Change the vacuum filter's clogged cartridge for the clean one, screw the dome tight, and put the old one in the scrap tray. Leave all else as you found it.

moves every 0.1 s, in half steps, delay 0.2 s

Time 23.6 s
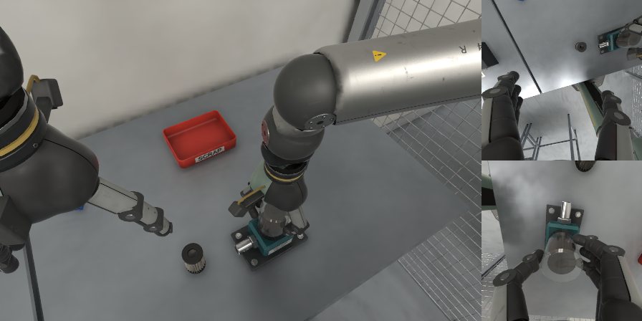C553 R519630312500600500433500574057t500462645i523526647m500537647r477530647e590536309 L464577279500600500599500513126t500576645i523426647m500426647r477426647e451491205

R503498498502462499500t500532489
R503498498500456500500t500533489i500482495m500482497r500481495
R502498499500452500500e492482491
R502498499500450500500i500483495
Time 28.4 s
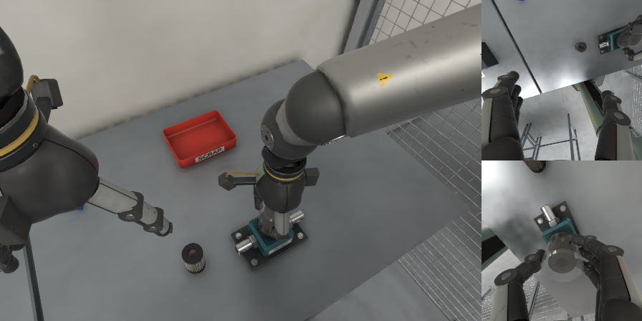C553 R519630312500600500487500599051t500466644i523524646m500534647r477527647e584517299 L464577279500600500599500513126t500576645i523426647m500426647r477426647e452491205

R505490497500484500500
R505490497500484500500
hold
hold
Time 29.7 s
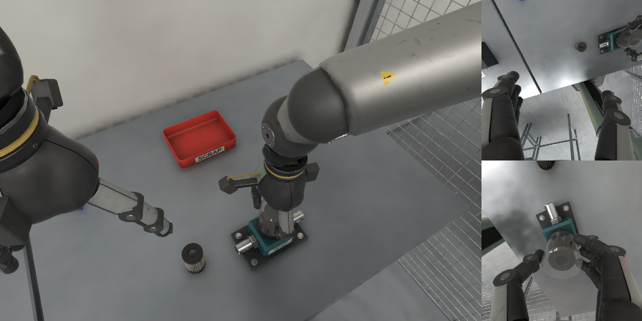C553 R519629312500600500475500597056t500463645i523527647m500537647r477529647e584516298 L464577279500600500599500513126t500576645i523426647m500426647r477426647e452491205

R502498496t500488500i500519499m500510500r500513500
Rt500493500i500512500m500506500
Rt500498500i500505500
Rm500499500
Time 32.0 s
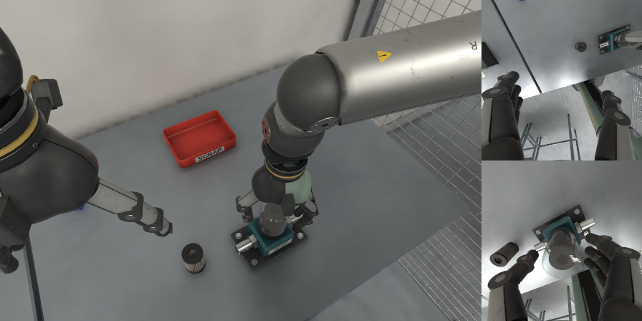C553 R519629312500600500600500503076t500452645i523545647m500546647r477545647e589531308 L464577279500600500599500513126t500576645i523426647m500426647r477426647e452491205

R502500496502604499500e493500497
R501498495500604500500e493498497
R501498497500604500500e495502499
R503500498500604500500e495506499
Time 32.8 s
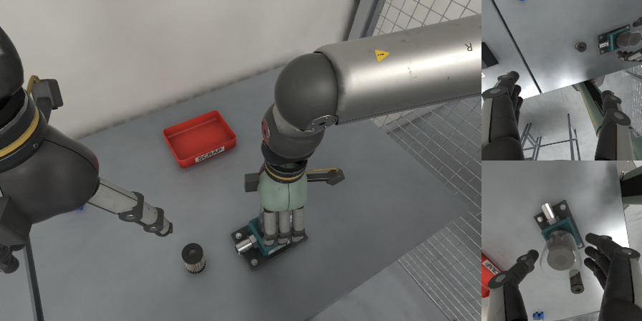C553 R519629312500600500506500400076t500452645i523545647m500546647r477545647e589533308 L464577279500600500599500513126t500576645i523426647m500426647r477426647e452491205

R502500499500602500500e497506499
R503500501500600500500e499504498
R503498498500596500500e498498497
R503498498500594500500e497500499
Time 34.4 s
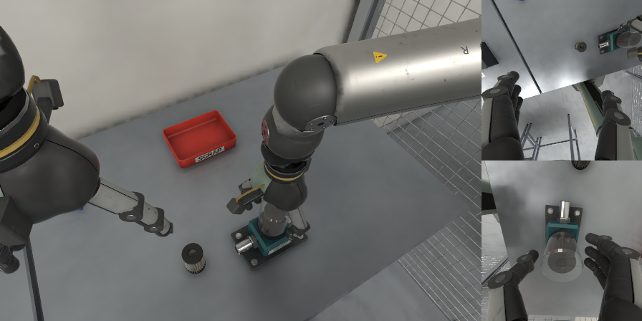C553 R519630312500600499441500581076t500452645i523545647m500546647r477545647e589535309 L464577279500600500599500513126t500576645i523426647m500426647r477426647e452492204

hold
R503498498
Rt500501500i500498500m500499500r500498500
Rt500505500i500495500m500496500r500495500
Ri500495500m500495500
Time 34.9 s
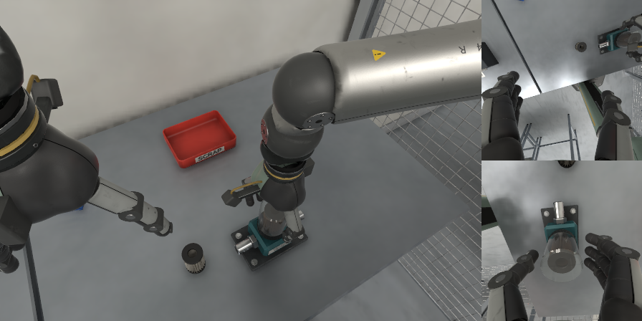C553 R519630312500600499451501587076t500452645i523545647m500546647r477545647e589536309 L464577279500600500599500513126t500576645i523426647m500426647r477426647e452492204

Rt500505500i500495500m500495500r500495500
Rt500505500i500495500m500495500r500495500
Rt500505500i500495500m500495500r500495500
Rt500505500i500495500m500495500r500495500
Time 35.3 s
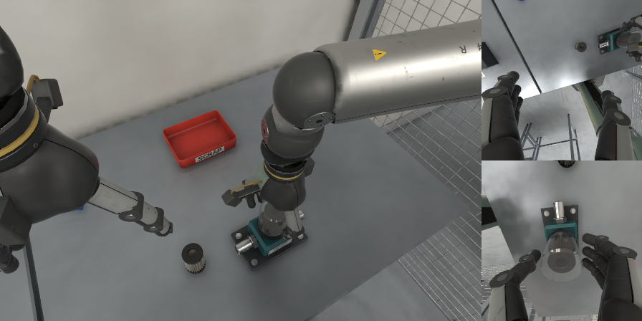C553 R519630312500600499451501587066t500457645i523540647m500541647r477540647e590536309 L464577279500600500599500513126t500576645i523426647m500426647r477426647e452492204

Rt500505500i500495500m500495500r500495500
Rt500505500i500495500m500495500r500495500
Rt500501500i500495500m500499500r500495500
Rt500499500i500495500r500495500
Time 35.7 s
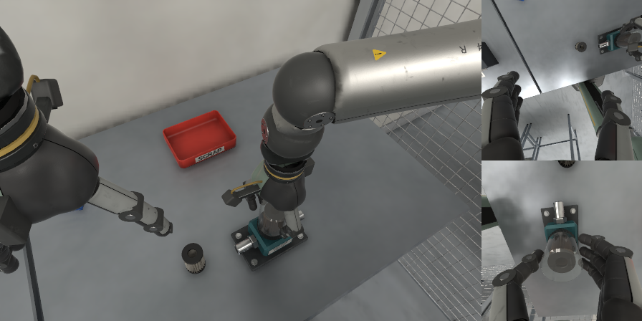C553 R519630312500600499451501587056t500462645i523534647m500536647r477534647e590536309 L464577279500600500599500513126t500576645i523426647m500426647r477426647e452492204

Ri500495500r500495500
Ri500495500r500494500
Ri500495500r500499500
Ri500495500
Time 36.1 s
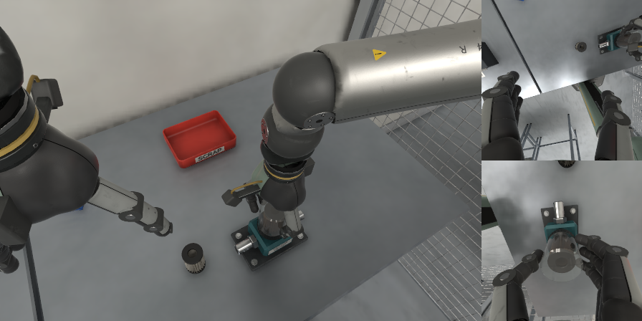C553 R519630312500600499451501587057t500461645i523529647m500536647r477529647e590536309 L464577279500600500599500513126t500576645i523426647m500426647r477426647e452492204

R502498496500498500500i500495500
R502498496500484500500t500501500i500499500r500498500
R503498498500466500500t500513498i500494498m500493499r500492498
R502498496500456500500t500526493i500488496m500486497r500486496
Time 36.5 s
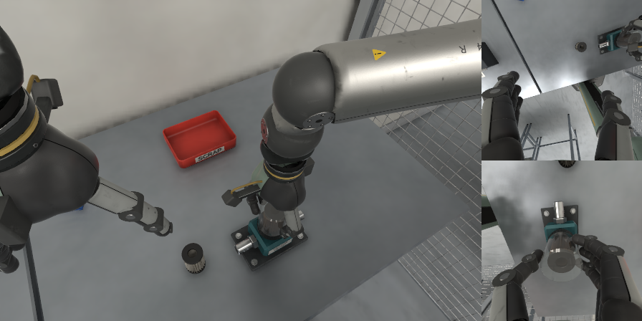C553 R519630312500600499449501586057t500461645i523525647m500536647r477529647e590536309 L464577279500600500599500513126t500576645i523426647m500426647r477426647e452492204

R502498496500452500500t500534489i500482494m500481496r500481494e493482492
R502498496501448502500
R502498496501444502500t500533489i500481494m500480496r500481495
R501496497500440500500
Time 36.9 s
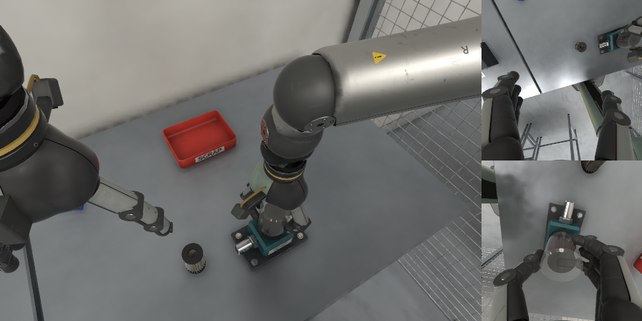C553 R519630312500600499424501565052t500464644i523524646m500534647r477527646e589534308 L464577279500600500599500513126t500576645i523426647m500426647r477426647e452491204

R501496497500438500500
R501496497500434500500e490478487
R501496497500430500500
R501496497500428500500
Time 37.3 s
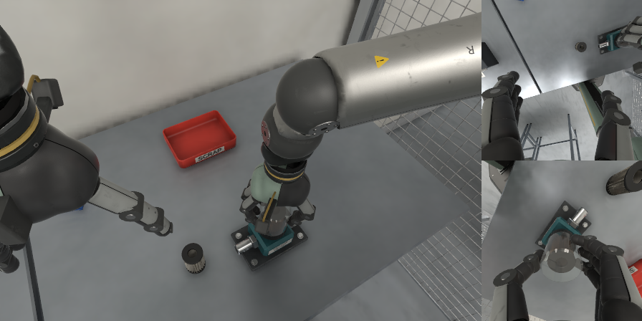C553 R519630312500600500403500524052t500464644i523523646m500534647r477526647e588530307 L464577279500600500599500513126t500576645i523426647m500426647r477426647e452491205

R501496497500424500500
R502496499500422500500e488472484
R502494499500420500500
R499494498500418500500e492488491
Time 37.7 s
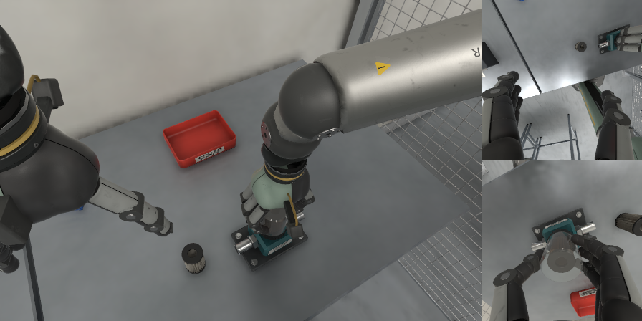C553 R519630312501600500405501469052t500464644i523523646m500534647r477526647e587526304 L464577279500600500599500513126t500576645i523426647m500426647r477426647e452491204

R501494497500418500500
R501494497501416502500e500500500
R501494497501414502500
R501494497500414500500e497500499
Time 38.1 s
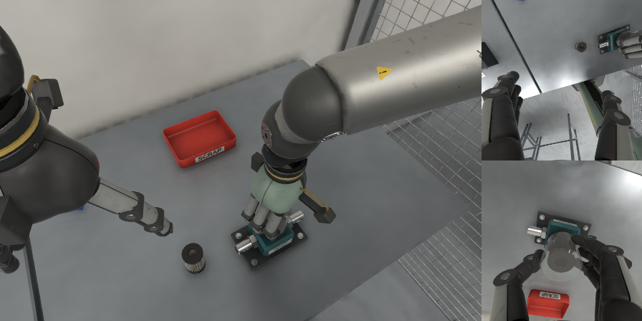C553 R519630312501600500440500420052t500464644i523523646m500534647r477526647e586521302 L464577279500600500599500513126t500576645i523426647m500426647r477426647e452491205

R501492497500412500500e497504499
R501492497500410500500e499500498
R501492497500410500500e499500498
R501492497500412500500
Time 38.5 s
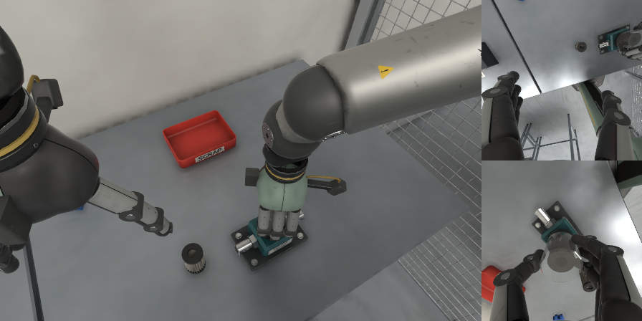C553 R520630312500600500502500400052t500464644i523523646m500534647r477526647e586522303 L464577279500600500599500513126t500576645i523426647m500426647r477426647e452491205

R499492498501412502500e496498498
R500492496501412502500e498502501
R500492496500412500500e500500500
R500492496500410500500e497502499
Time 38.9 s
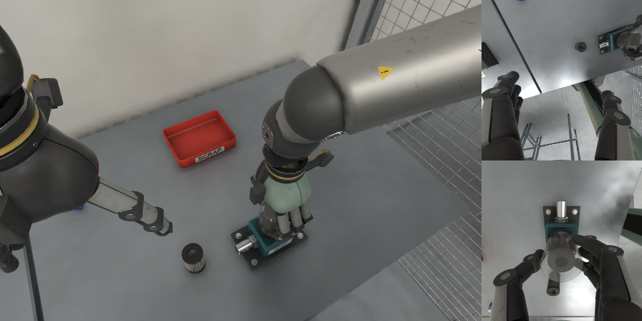C553 R520630313500600500563500423052t500464644i523524646m500534647r477526647e586521302 L464577279500600500599500513126t500576645i523426647m500426647r477426647e452491204

R500492496500412500500
R500492496500416500500e499498498
R501492495501416502500e501502502
R502492496499418503500e504502502
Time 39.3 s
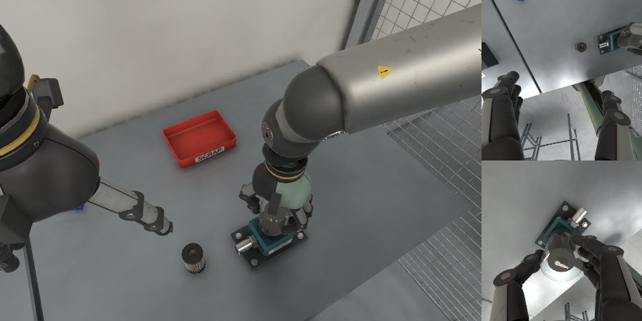C553 R520630313501600500598500479052t500464644i523524646m500534647r477526647e586520302 L464577279500600500599500513126t500576645i523426647m500426647r477426647e452491205

R502492496498420501500e498498497
R501490495500422500500e497500499
R501490495500424500500
R501490495500426500500e499500498
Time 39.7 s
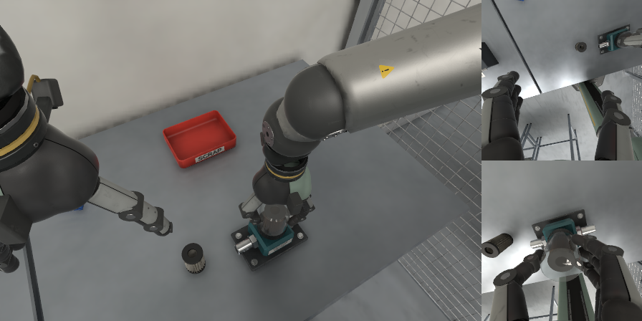C553 R519630313500600500592500538052t500464644i523524646m500534647r477526647e586521302 L464577279500600500599500513126t500576645i523426647m500426647r477426647e452491204

R501490495501430502500
R501490495499432503500e502502503
R501490495500434500500
R502490496500438500500
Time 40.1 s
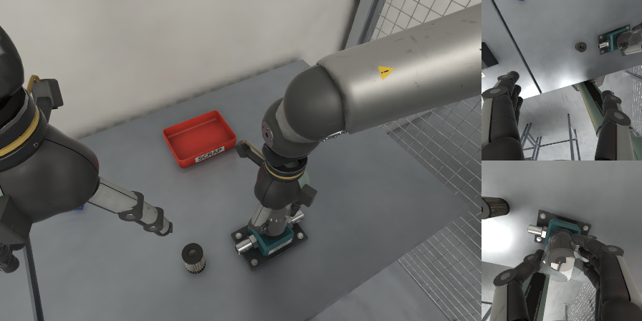C553 R519630313500600500558500581052t500465644i523524647m500534647r477526647e586520302 L464577279500600500599500513126t500576645i523426647m500426647r477426647e452491204

R504490495500442500500
R504490495498448501500
R502490496498452501500
R502490496500454500500
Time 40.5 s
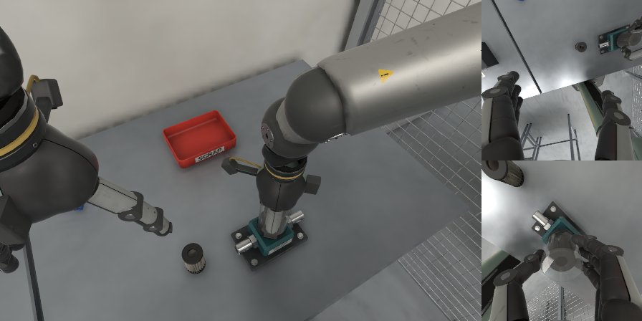C553 R519629313500600500516500599052t500465644i523524647m500534647r477526647e585518300 L463577279500600500599500513126t500576645i523426647m500426647r477426647e452491204

R502488496500460500500e498498497
R502488496500476500500
hold
hold
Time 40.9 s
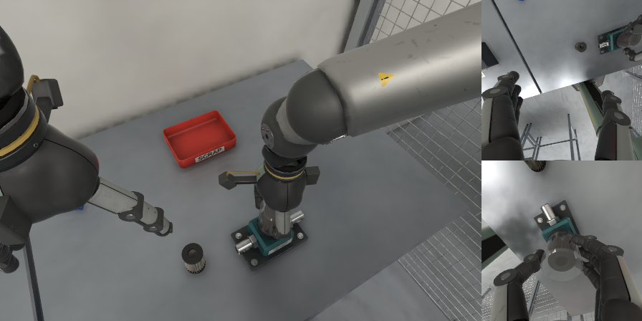C553 R519629313500600500485500599052t500465644i523524647m500534647r477526647e584516298 L464577279500600500599500513126t500576645i523426647m500426647r477426647e452491204

hold
Rt500517496i500490497m500490498r500490497
Rt500499500i500499500m500499500r500499500
Ri500501500m500501500r500501500
R502490496
Rt500500499i500500499m500501500r500500499
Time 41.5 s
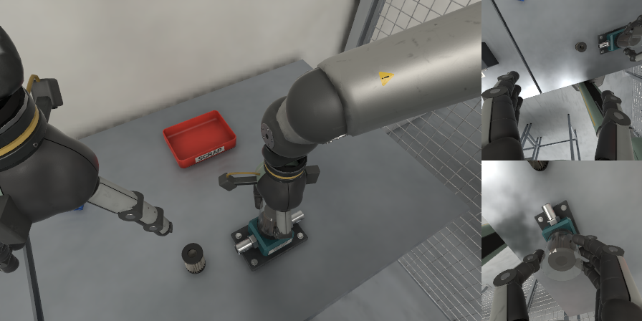C553 R519629312500600500483500599055t500463645i523525647m500535647r477527647e584516299 L464577279500600500599500513126t500576645i523426647m500426647r477426647e452491204

Rt500499500i500500499r500500499
Rt500495500i500504500m500504500r500504500
Rt500491500i500512499m500508499r500512499
Rt500489500i500519499m500510499r500518499
Rr500514499
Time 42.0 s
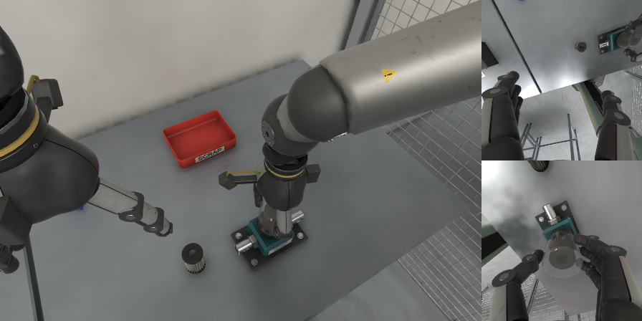C553 R519628312500600500484500599059t500461644i523528647m500538647r477530647e584516298 L464577279500600500599500513126t500576645i523426647m500426647r477426647e452491205

Ri500508500m500503500r500507500
Rt500499500r500501500
Rt500501500m500499500
hold
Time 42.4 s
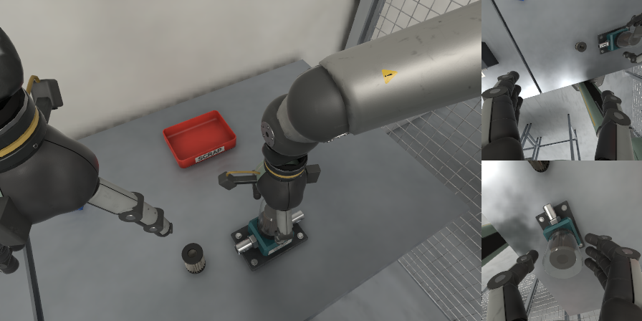C553 R519628312500600500484500599077t500452644i523545646m500547646r477546646e584516298 L464577279500600500599500513126t500576645i523426647m500426647r477426647e452491205

hold
R503498498500520500500
R503498498500540500500
R502496499501552502500
R501498497501558502500
